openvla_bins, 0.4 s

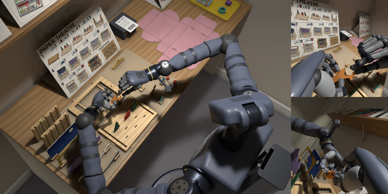R -104 -16 1371, -68 59 43, -61 -13 -78, 6, tips 15 32 124, 15 62 126, 7 44 74, -10 40 66, -21 39 59. L -138 11 1397, 71 2 71, 42 79 -45, 10, tips 18 -29 107, 18 -64 108, 7 -44 65, -10 -42 58, -22 -41 52. Base. Camera 2194, 7 -52 -85

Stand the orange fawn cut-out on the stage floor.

118 136 134 128 127 129 16 128 128 128 128 128 128 128 128 128 128 128 128 128 128 128 128 128 128 128 128 128 0 128 128 128 128 128 128 128 128 128 128 128 128 128 128 128 128 128 128
